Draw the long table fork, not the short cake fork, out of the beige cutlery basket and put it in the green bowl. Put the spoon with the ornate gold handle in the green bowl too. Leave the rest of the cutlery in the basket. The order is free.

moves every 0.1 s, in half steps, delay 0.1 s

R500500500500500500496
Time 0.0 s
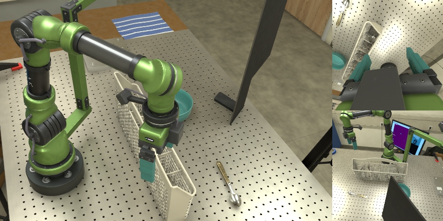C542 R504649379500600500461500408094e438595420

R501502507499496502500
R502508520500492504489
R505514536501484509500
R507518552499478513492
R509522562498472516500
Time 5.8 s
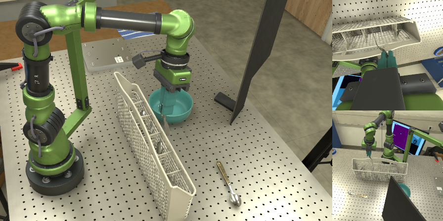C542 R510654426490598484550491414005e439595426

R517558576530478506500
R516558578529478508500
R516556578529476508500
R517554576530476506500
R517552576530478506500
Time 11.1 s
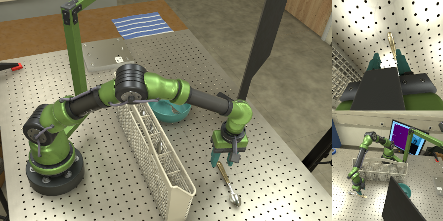C542 R556713428496600503599504516042e488624415

R511504483
hold
hold
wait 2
R501514507500498500495
R504530512500498500491
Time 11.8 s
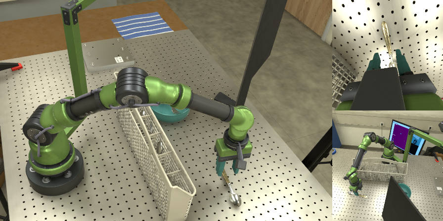C542 R559714424499600500598500521042e489625413

R504538512
R503538508500500500495
R503534503
R500526500
R498514499
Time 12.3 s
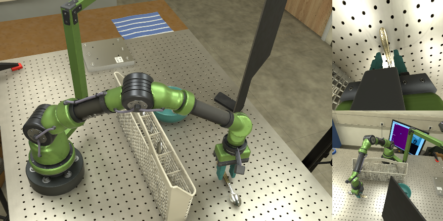C542 R560723426499600500598501522031e492630414

hold
hold
R500500500500500500468
hold
hold
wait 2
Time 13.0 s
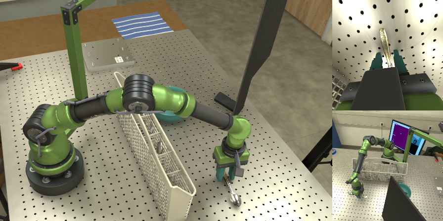C542 R560725426499600500598501522026e492631414

hold
hold
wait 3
R500478500501498498500
R498456504
R494432515504498500500
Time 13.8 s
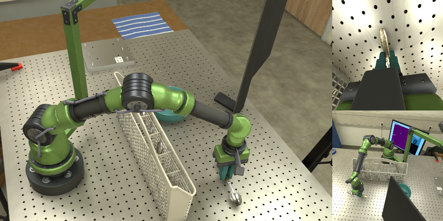C542 R560720426500600501597499523013e491628414

R485418531508498501500
R474420552513496501500
R465434574514494502500
R458450587514494502500
R455462594515494500500
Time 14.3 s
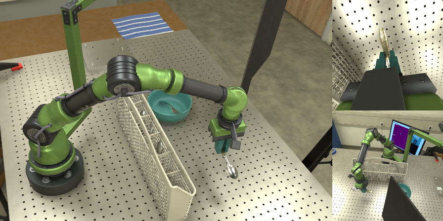C542 R553703439500599510597497526013e484619415

R454470598515494500500
R454472598515492500500
R455470596515492500500
R455468596517494500500
R452474597516494502500
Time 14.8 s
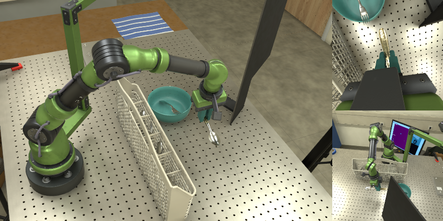C542 R541694465499597524595493531013e476611420

R450482596515494500500
R449490598515494500500
R451498599515494500500
R453510600514494502500
R454520598513494501500
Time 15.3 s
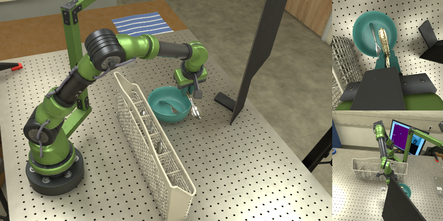C542 R527691492498593537593488535013e473608425

R456524592512496498500
R460526583512496498500
R468522563509496499500
R477516540506498500500
R488508519
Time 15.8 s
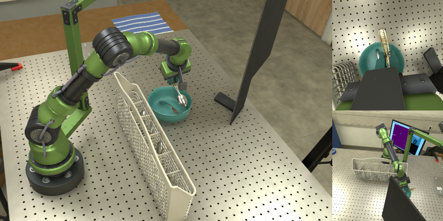C542 R517697513496589545591485538013e476611432

hold
hold
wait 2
R499522502
R497544503
R496558505
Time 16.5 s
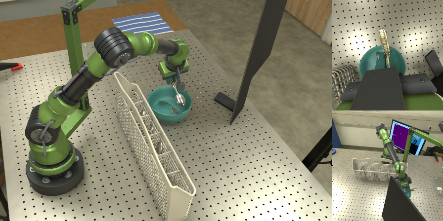C542 R516700515496589546591485538013e477612433

R498558506
R497548503
R497534501
R500516500
hold
